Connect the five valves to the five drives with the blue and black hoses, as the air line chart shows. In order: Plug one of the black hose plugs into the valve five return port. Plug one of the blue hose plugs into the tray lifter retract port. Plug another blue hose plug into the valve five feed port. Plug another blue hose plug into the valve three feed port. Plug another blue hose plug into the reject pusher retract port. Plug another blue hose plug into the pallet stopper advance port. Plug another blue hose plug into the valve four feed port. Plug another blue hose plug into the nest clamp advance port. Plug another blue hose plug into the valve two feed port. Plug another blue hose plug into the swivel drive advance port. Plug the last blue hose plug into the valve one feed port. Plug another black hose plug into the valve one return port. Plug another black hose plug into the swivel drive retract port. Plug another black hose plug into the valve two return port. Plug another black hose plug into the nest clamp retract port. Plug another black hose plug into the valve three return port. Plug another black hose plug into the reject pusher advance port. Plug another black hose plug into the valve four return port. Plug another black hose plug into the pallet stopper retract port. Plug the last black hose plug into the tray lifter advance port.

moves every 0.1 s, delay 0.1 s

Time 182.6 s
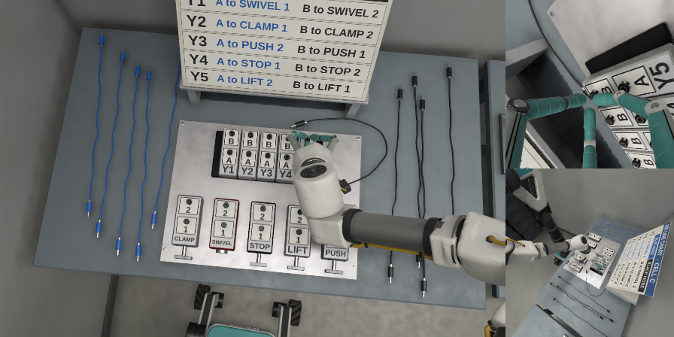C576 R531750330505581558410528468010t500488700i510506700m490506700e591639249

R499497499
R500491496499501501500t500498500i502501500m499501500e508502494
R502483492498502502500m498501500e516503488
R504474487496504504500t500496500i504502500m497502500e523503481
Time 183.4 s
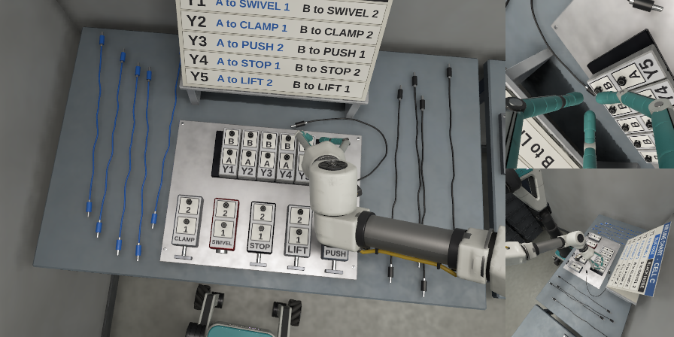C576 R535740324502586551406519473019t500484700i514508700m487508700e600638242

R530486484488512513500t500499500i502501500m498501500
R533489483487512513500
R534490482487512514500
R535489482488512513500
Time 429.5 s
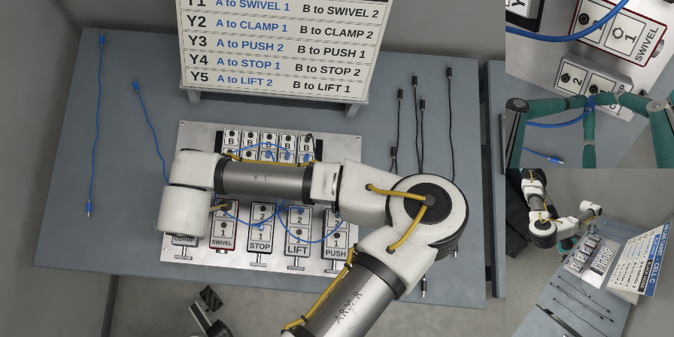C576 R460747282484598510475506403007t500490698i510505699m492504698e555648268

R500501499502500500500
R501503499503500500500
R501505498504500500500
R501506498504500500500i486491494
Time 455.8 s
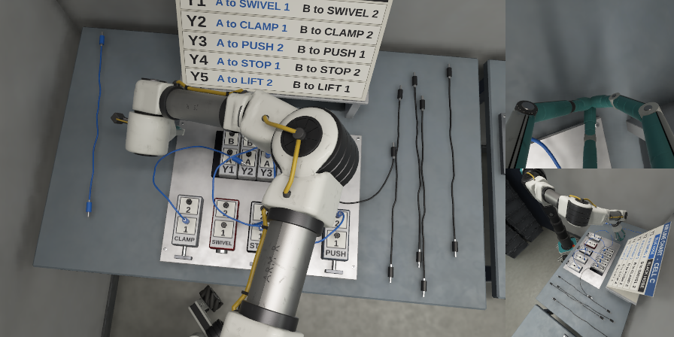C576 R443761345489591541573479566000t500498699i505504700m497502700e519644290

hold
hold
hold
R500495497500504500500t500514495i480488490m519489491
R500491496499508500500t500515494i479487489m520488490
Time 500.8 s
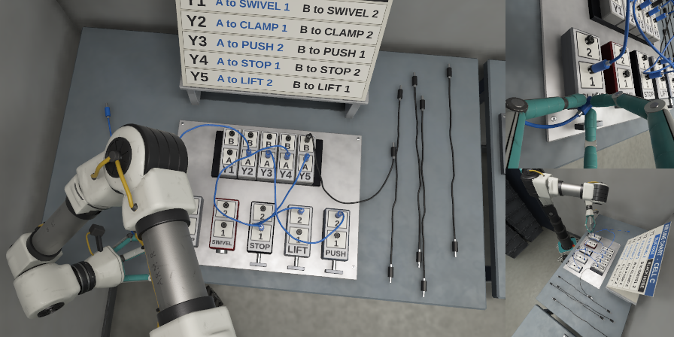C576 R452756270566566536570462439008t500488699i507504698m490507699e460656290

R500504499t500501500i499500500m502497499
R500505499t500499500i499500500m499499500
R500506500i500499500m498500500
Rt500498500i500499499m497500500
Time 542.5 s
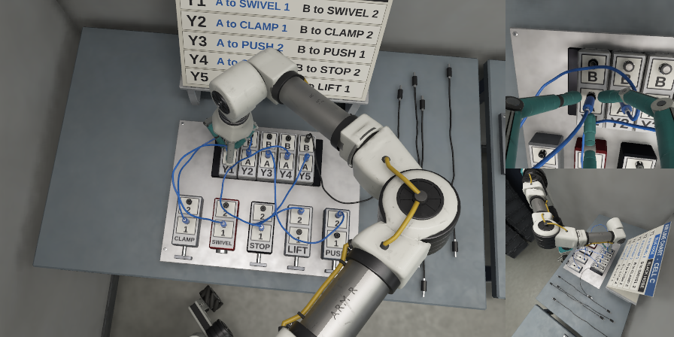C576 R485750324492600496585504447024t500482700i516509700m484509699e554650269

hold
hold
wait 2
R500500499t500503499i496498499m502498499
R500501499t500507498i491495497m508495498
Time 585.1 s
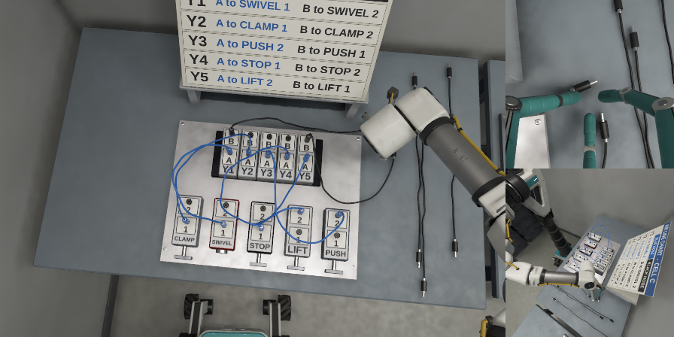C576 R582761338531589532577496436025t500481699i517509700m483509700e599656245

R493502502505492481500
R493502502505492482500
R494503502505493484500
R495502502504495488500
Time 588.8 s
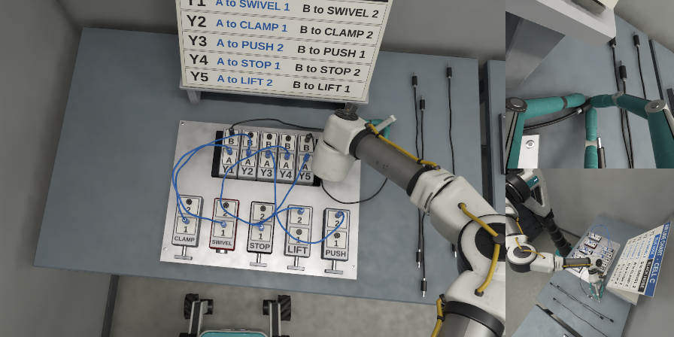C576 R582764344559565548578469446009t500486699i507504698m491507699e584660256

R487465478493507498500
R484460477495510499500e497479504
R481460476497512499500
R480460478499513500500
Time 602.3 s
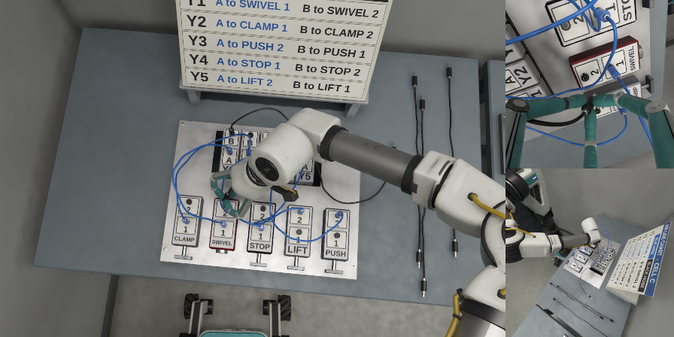C576 R484740293465593495427469439007t500489699i508506698m491506698e582637259

R498500496512485498500
R498501497513485497500
R497502497513485497500
R497503497513485497500
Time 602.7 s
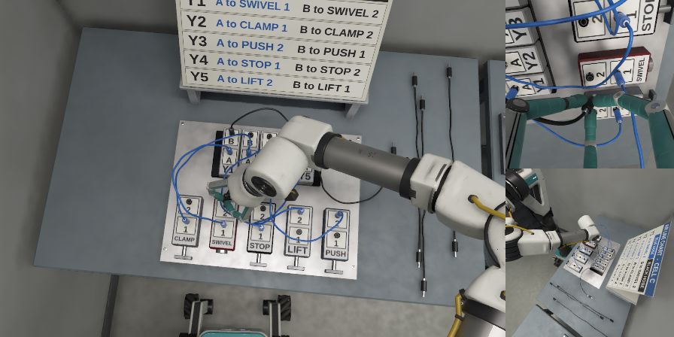C576 R484741293467594503439481423007t500489699i508506698m491506698e581634259

R498503497512485498500
R498503496513484498500e500493498
R498503496513485498500
R498504495513485497500
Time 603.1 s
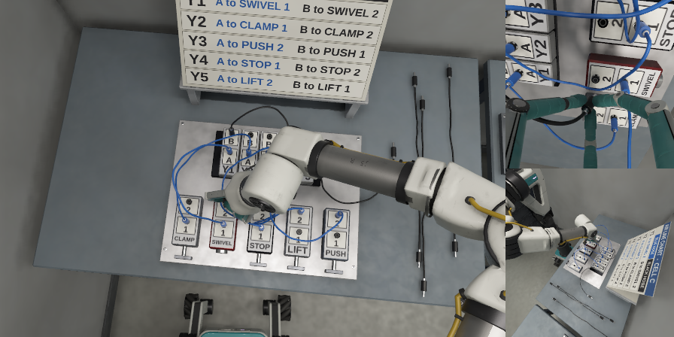C576 R483742293468594511454495411007t500489699i508506698m491506698e581632259

R498504496512485497500
R499507497511486498500
R499509497510487498500e504508499
R499509497509490499500e507513498
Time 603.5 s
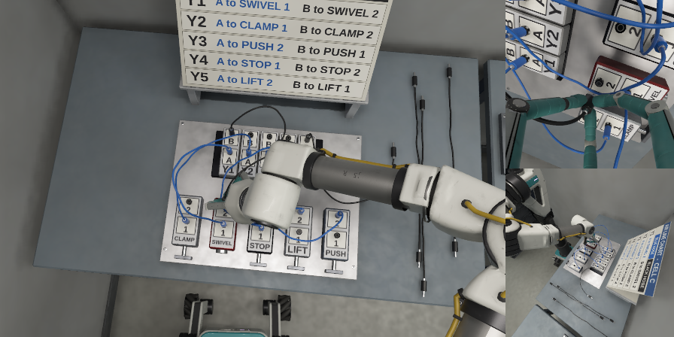C576 R483744292468593519470509405007t500490699i508506698m491506698e580630259

R499507497507493499500
R499503498504496499500e506510498
hold
hold
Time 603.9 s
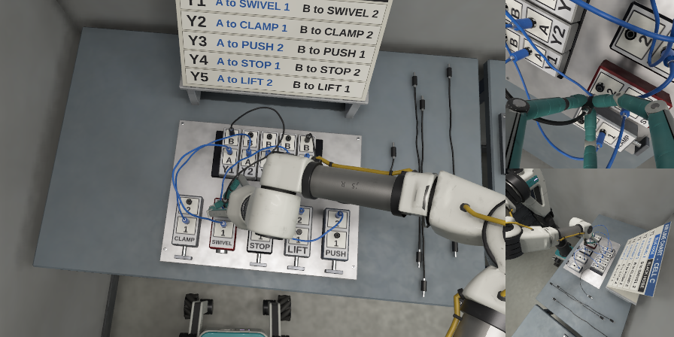C576 R483747292467591524480518404007t500490699i508506698m491506698e581633259

hold
hold
R498501497499500497500
R497502496499500494500
R496503495499500491500
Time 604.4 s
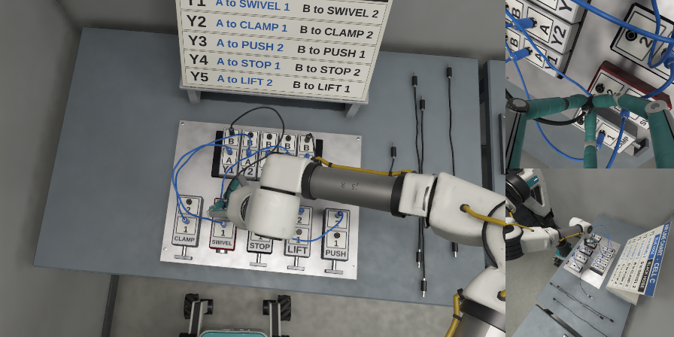C576 R483747292468592524481518404007t500490699i508506698m491506698e581634259

R495503495499500491500
R497502496499500493500
hold
hold
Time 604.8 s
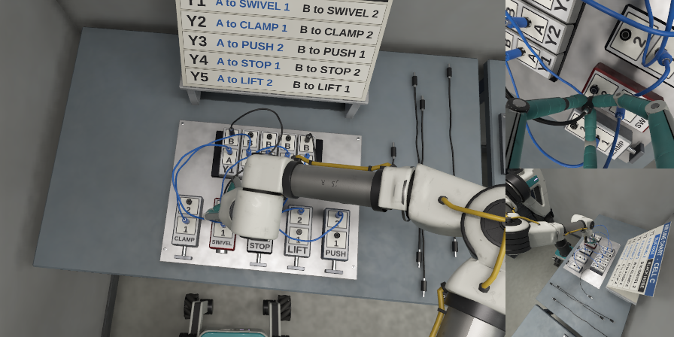C576 R483748291476595522483518403007t500489699i508506698m491506698e574632262

R499499499
hold
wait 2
R500502501
R500505503
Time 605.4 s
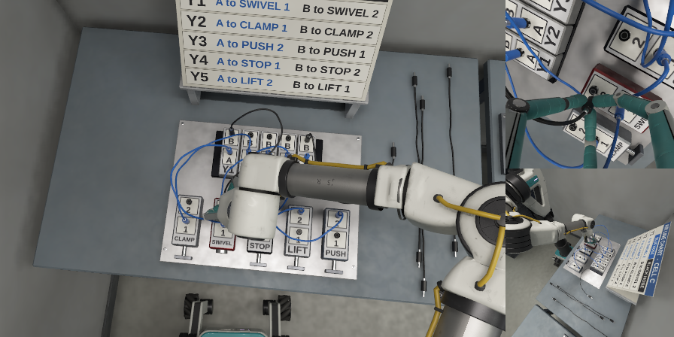C576 R483749291478595522483518403007t500489699i508506698m491506698e573632262

R499506503
R498505502
hold
R498502499
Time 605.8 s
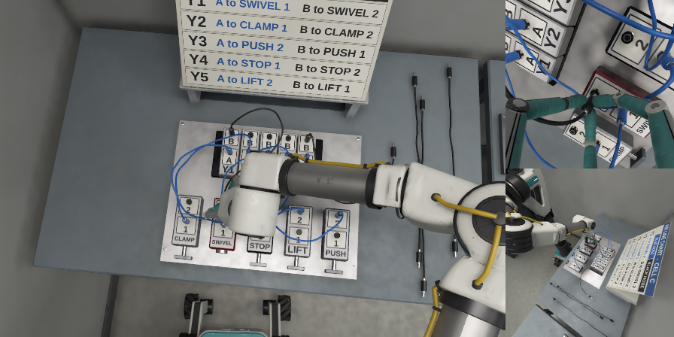C576 R483750292478595522483518403007t500489699i508506698m491506698e573634263

R498501499
R498501499
hold
R499500498
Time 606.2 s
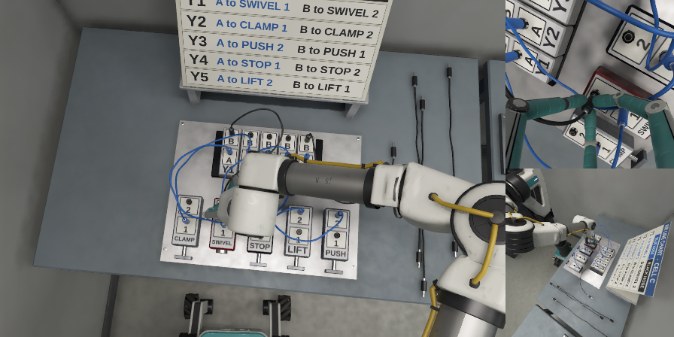C576 R483751292478595522483518403007t500489699i508506698m491506698e573634263

R500500498
hold
R500500499
R500501499
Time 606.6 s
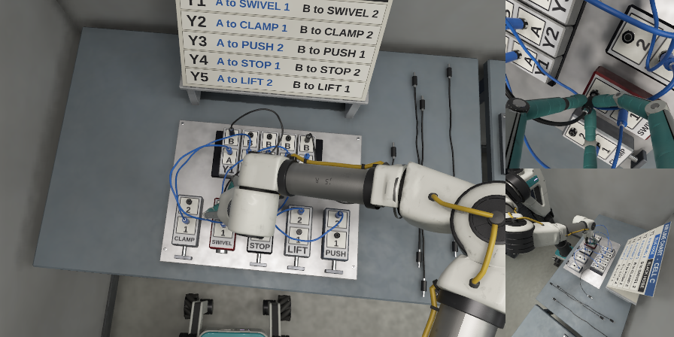C576 R483751292478595522483518403007t500489699i508506698m491506698e573634263

R499501499
R499501499
Rt500512496i486491494m515491494
Rt500513495i484490493m517489493
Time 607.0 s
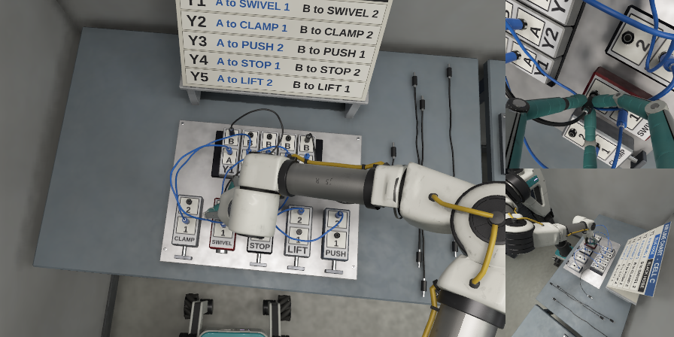C576 R483752292478595522483518403007t500489699i507506698m491506698e573635263

Rt500515494i482488491m519488491
hold
Ri482488492
hold
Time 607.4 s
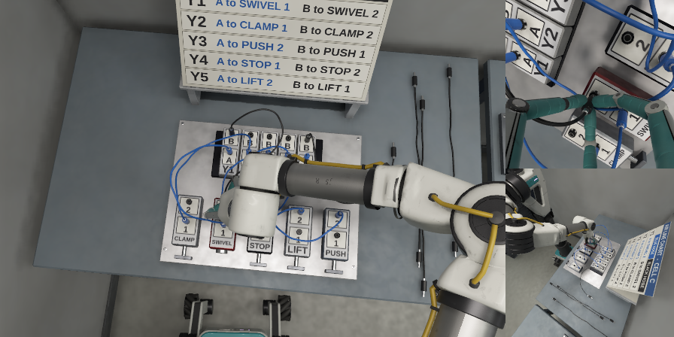C576 R483752292478595522483518403006t500490698i507505698m492506698e573635263

R498501499t500518493i479486489m523486489
R498503499t500519493i478486489
R499505499m524486489
R499506499e499502501
R499506499
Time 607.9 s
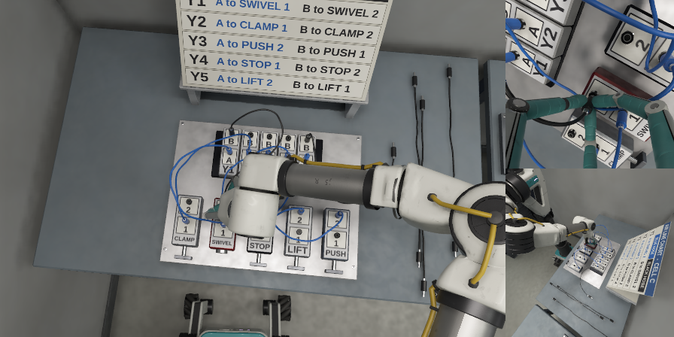C576 R483753292478595522483518403006t500490698i507505698m492506698e573635263

hold
hold
hold
R498506499t500521491i475485487m526484487
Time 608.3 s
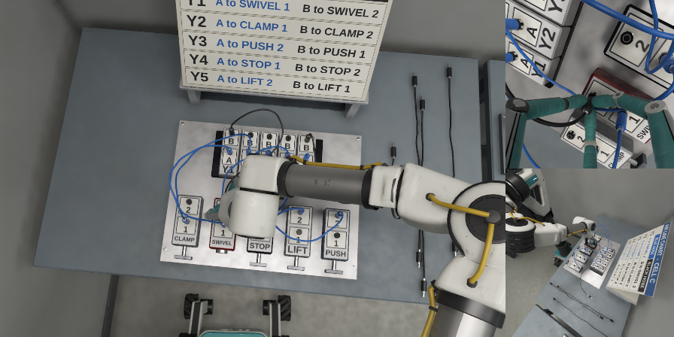C576 R483753292478595522483518403006t500490698i507505698m492506698e572635264

R498508499t500522491i474484486m528483486
R498510499i473483486
R498511499t500523491
hold
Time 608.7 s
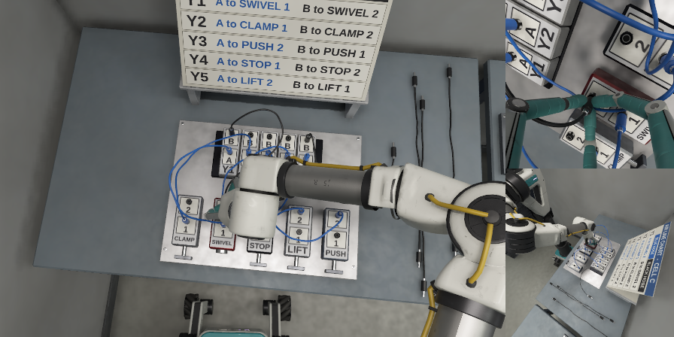C576 R483754292478595522483519403006t500490698i507505698m492505698e572636264

hold
hold
R498504499t500522491i475484487m527484486
R498501500t500521492i476485488m526485487
R498498500
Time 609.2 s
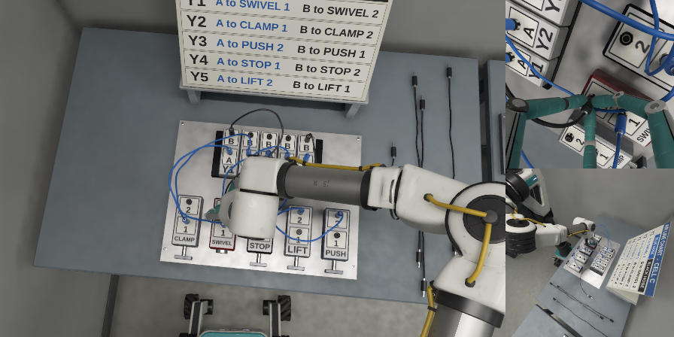C576 R483755292478595522483519403006t500490698i507505698m492505698e572636264

R498495499t500520492i477486488m525485488
R498495499
R498495499t500516494i481488491m520487491
Rt500518493i478486489m522486489
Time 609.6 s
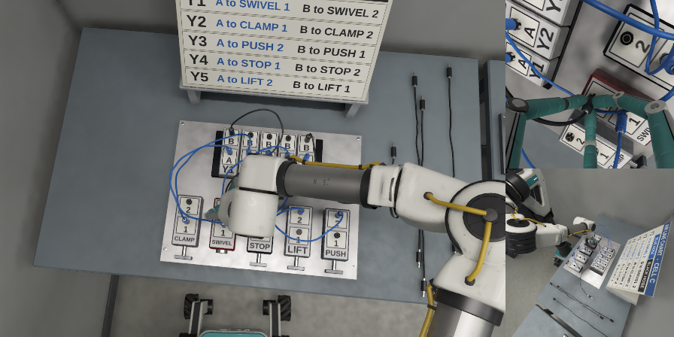C576 R483754292478595522483518403006t500490698i507505698m492506698e572636264

Rt500519493i477486489m523485489
hold
hold
R499497499t500517494i479487490m521486490
R499498499t500508497i490493495m511492495
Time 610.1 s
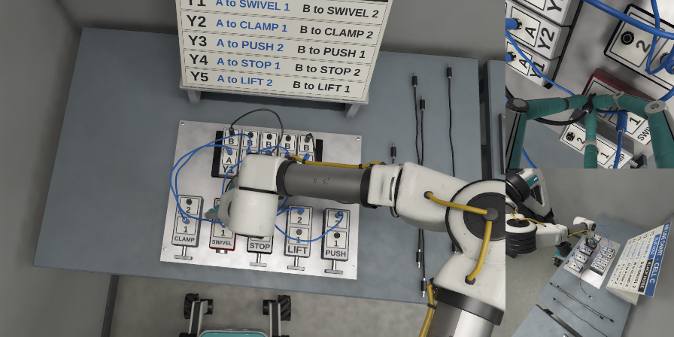C576 R483754292478595522483518403006t500490698i507506699m492506699e572636264

Rt500496501i504501500m496500500
R499496499t500492501i508503501m492503501
R499491498t500491501i509504501m491503501
R500486498t500495501
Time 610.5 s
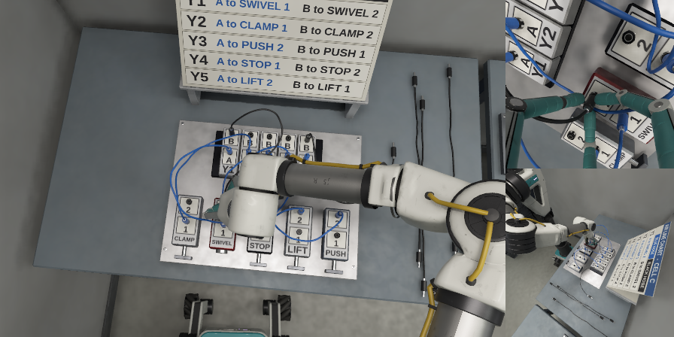C576 R483753292477595522483518403018t500484699i513508699m487508699e572635264

R500482497500502500500t500499500i502501500m498501500
R501478497500504500500t500501500e506486495
R502471496500507500500i499499500m501500500
R503464496500510500500
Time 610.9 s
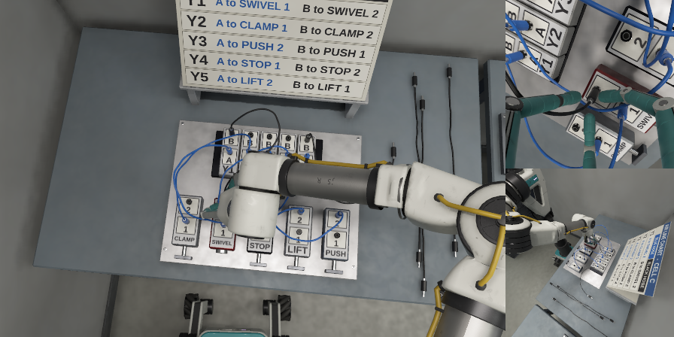C576 R483747292478595523480518404025t500481700i517510699m483509700e573632263

R504460496500513500500
R505460496499515500500e506475491
R505463496497515499500
R505467496495514498500
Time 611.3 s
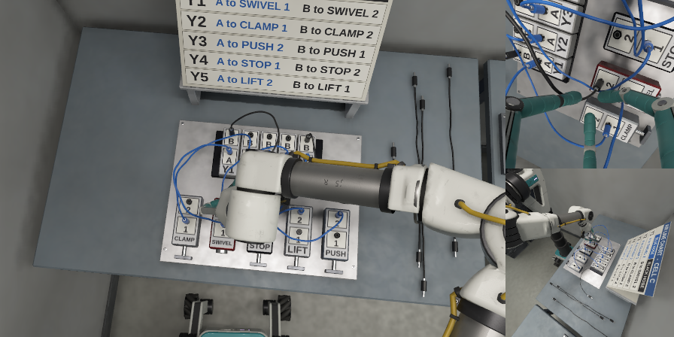C576 R485734291481595526466518408024t500482700i516509699m484509700e576624260

R505473497491511497500
R506477499488508497500
R506480500485506497500
R506481500483505497500
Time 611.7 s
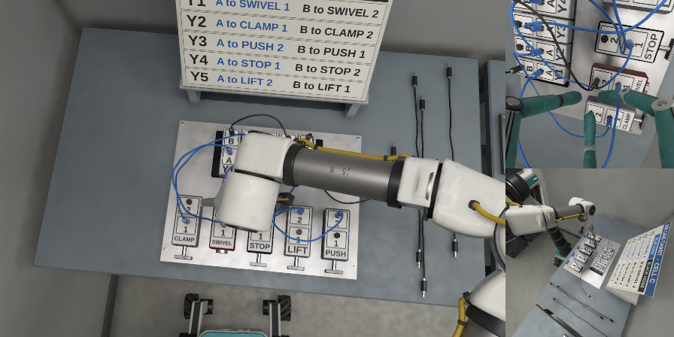C576 R488725290487598517454510412024t500482700i516509699m484509700e576619258

R506482499483504497500
R506482498483504497500
R505484498484503497500
R504485498486503497500
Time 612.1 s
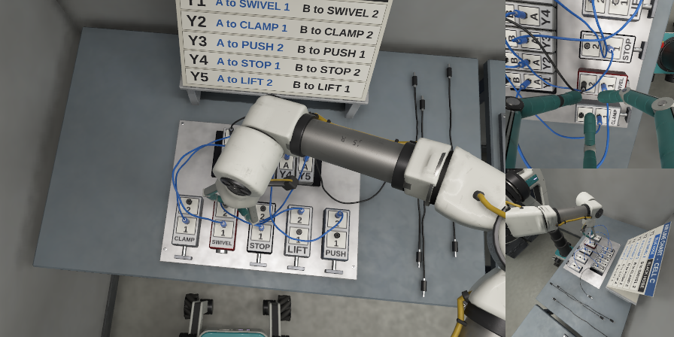C576 R491720288491600498450494414024t500482700i516509699m484509700e576620258

R503488499489503498500
R503491499492502499500
R502495499495501499500
hold
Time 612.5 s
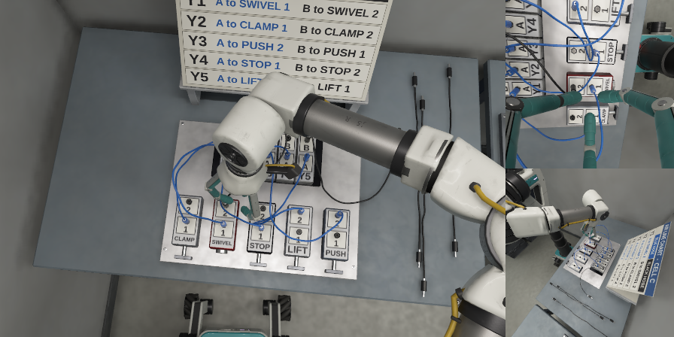C576 R492716287493599486447484417024t500482700i516509699m484509700e574621260

hold
hold
hold
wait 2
R499500499
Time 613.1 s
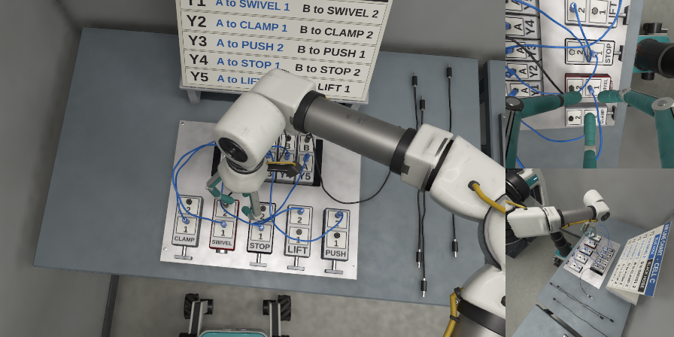C576 R493716287494599484447483417024t500482700i516509699m484509700e574621260

hold
hold
R509499497498502499500
R520499493496504499500
R535500489493507498500e524502487
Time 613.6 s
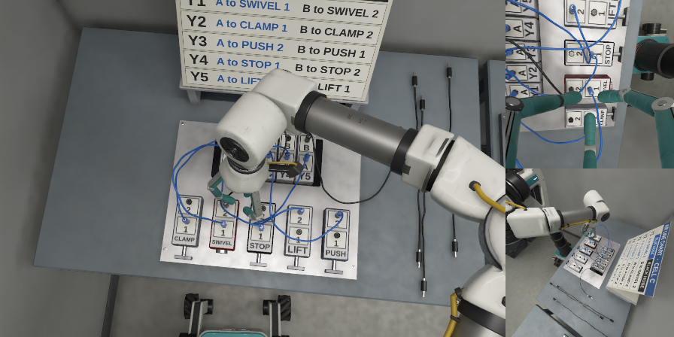C576 R494716287494598483446483418024t500482700i516509699m484509700e574621260

R546500485491508497500t500499500
R553500483489510496500
R555500482488510496500
R556499482488510496500
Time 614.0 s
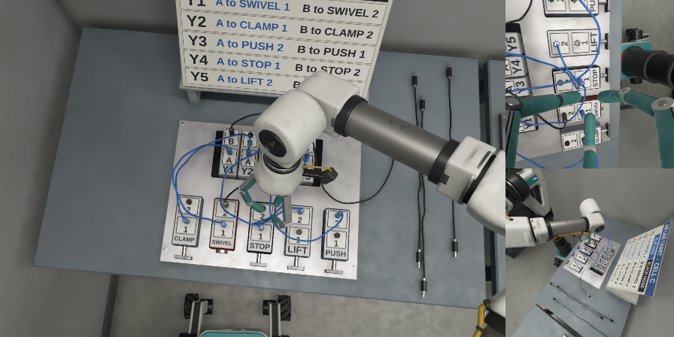C576 R510716282495596474437476426024t500481700i516509699m484509700e584622254

R557499482488510496500
R557500483488510495500
R557502483488510495500e527507476
R554507482489509496500
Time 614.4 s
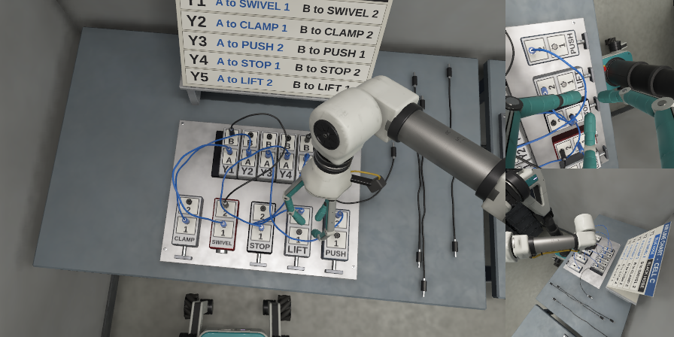C576 R530716275495592461428470438024t500481700i516509699m484509700e596625246

R552513481490509496500e526520477
R551519480490508496500
R550525481490508496500
R550528481491508496500
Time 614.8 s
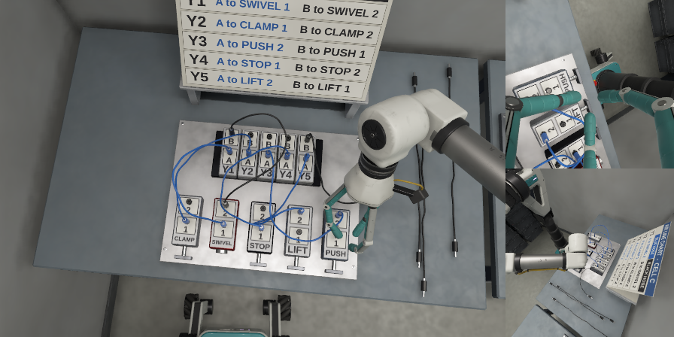C576 R548721269494587451421466450024t500481700i516509699m484509700e604630238

R550529481491507496500
R551528481491507497500
R551527482491507497500
R551528483491508497500
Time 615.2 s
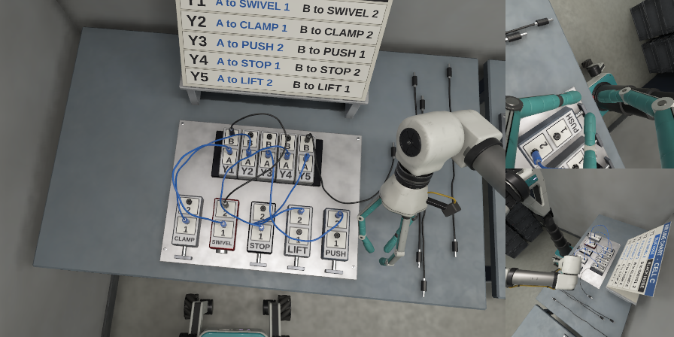C576 R566731262492581442415464461024t500481700i516509699m484509700e610636232

R549528483492508496500
R547532484492507496500
R544535484493506497500
R541540486494505497500e501528498
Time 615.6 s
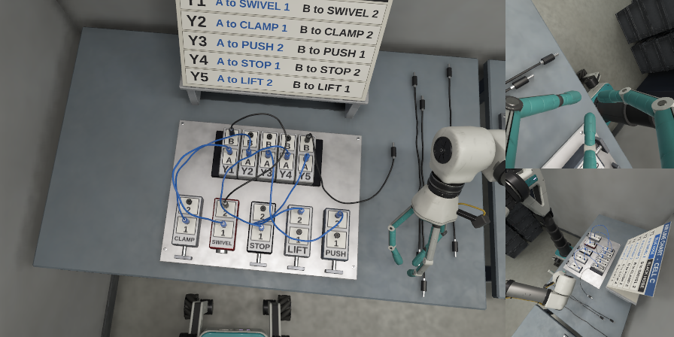C576 R583741257489575435411463473024t500481700i516509699m484509700e613642228

R538544486495504498500e500534498
R532543487497503498500
R524538488498502498500
R515530488499501498500
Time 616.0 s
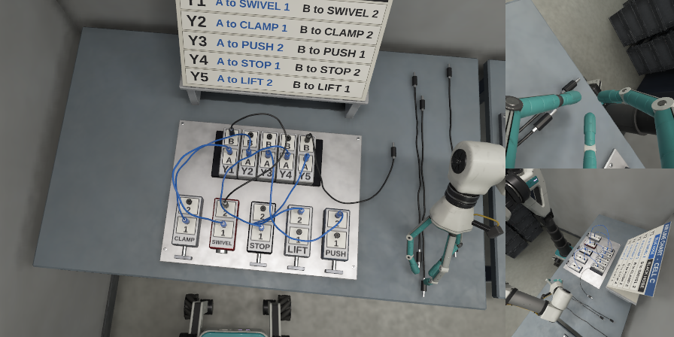C576 R596755252487571431409464480024t500481700i516509699m484509700e613652228

R507522489
R502513492
hold
hold
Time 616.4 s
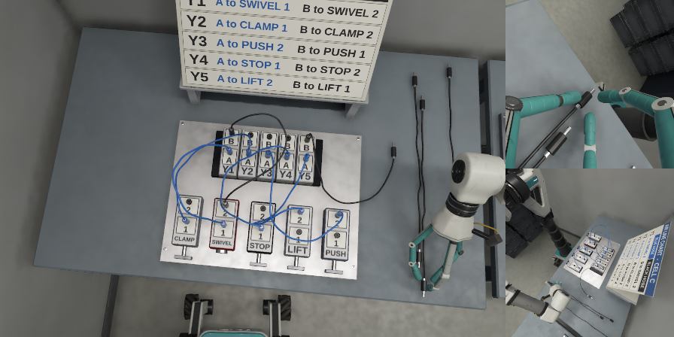C576 R599763249487571430409464481024t500481700i516509699m484509700e613657228

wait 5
R499498499
hold
hold
R498501494
R498503490t500501500
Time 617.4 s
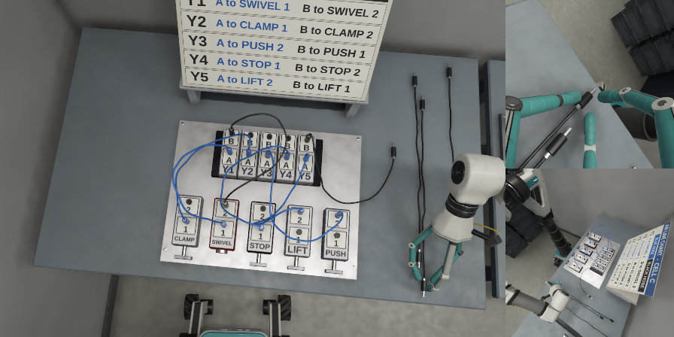C576 R599763249488571431408465480024t500481700i516509699m484509700e613657228

R498506489
R499507492500501500500i499500500m501499500
R500506495t500501500
R500505498t500503500i498499500m503499500
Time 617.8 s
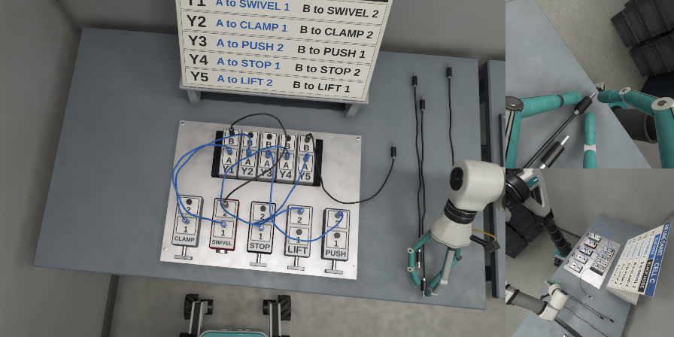C576 R599766246487571431408465481023t500482700i516509699m485509700e614657226

R499504499t500503499i496498499m504498499
R499502500t500506498i493496497m507496497
Ri493496498m507496498
R499500500
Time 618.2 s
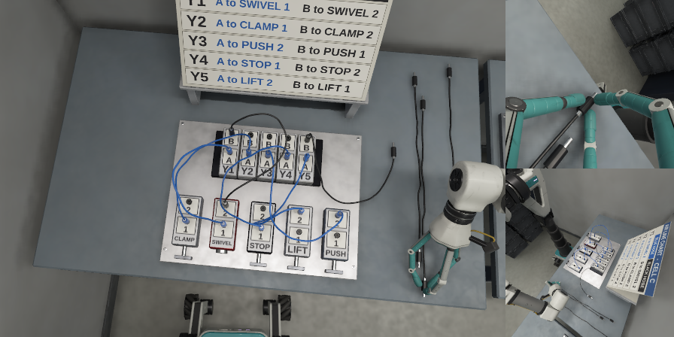C576 R599767246487571430408465481011t500487698i510506697m489507698e613658227

Rt500502500m503496499
Rt500503500i499499500m503495499
hold
Ri499499500
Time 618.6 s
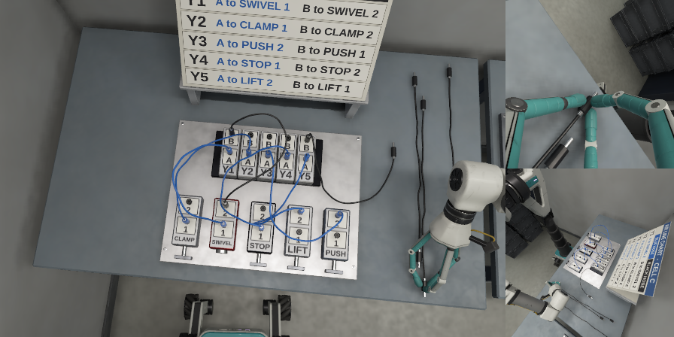C576 R599767246487571430408465481008t500488698i507504697m490507699e613658227

R498500499
Rt500503499m504494498
hold
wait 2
R498498499
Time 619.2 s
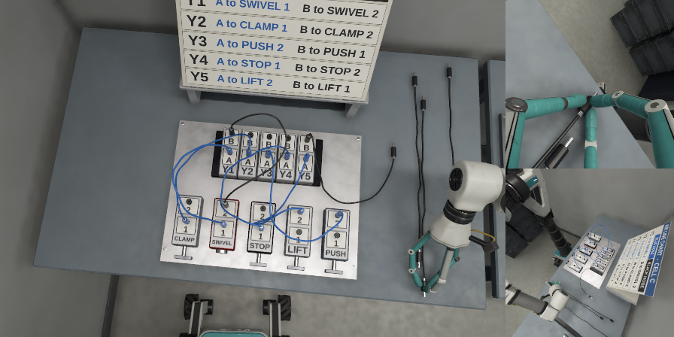C576 R599767246487571430408465481008t500488698i507504697m490507699e613659227

R498496499
R499492500
R499488500t500502500i501501501m501495499
R498484504500502500500
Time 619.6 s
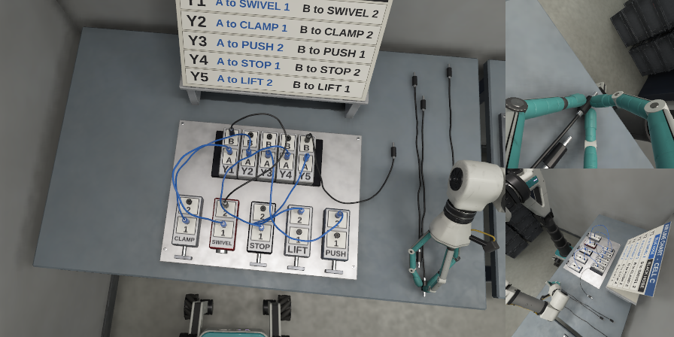C576 R599766246487571431408465481008t500488698i507504697m490507699e613658226

R497481509499504500500i501500500
R495476518499508501500
R493473526498511501500
R487474530498512501500
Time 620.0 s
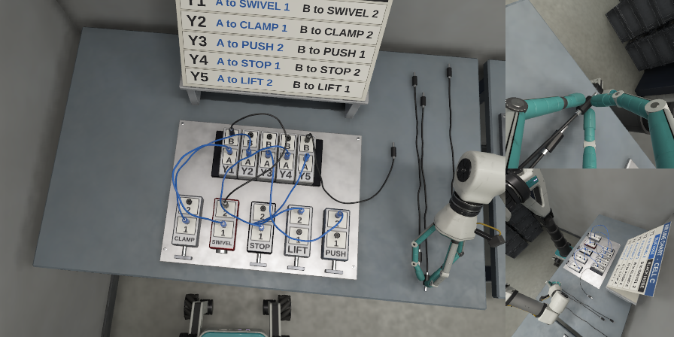C576 R598760251482570431408464487010t500487699i508504698m489506699e613656227

R481477532498511500500
R475480533498511500500
R472482534498510501500
R471484533498510501500
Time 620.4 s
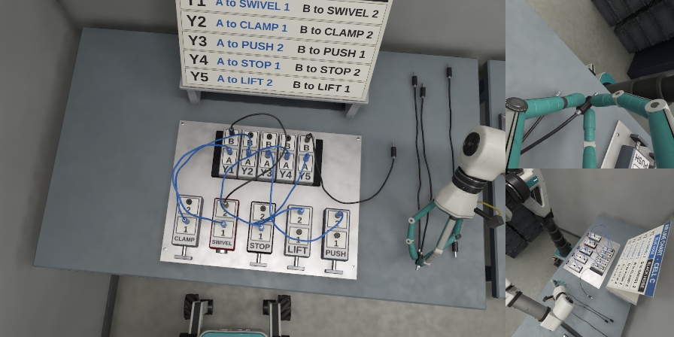C576 R591752262473568432407463500010t500487699i508504698m489506699e610656232

R470486532499510501500
R470491531499511500500
R469496531499511501500
R469501532499510501500
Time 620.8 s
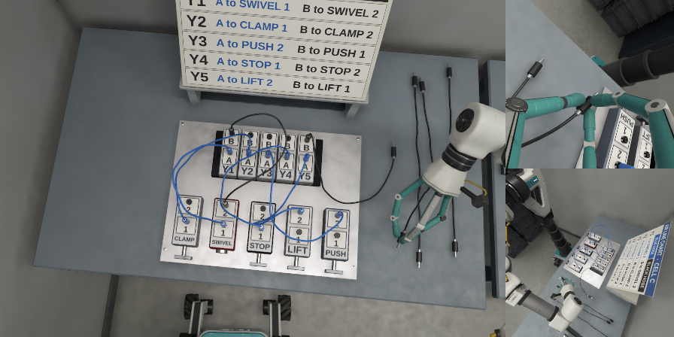C576 R580748274464567435408463512010t500487699i508504698m489506699e604658239

R468504532499510501500
R466506529499510500500
R465507525500510500500
R465509517500509500500
